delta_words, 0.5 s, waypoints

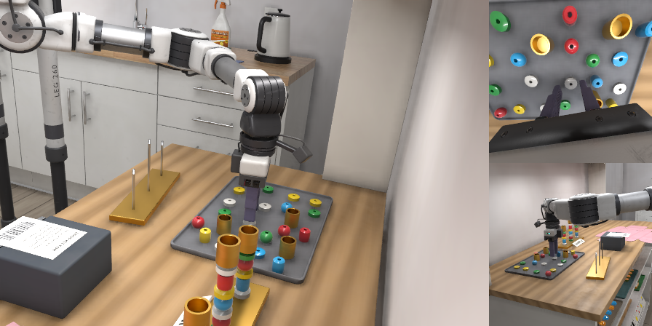R 50 395 750, 1 100 0, -14 0 -99, 35. Base. Camera 436, 3 37 93, 100 -9 0

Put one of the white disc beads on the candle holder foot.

R down 21 near 1 tipaway 0 close 14 B500500500
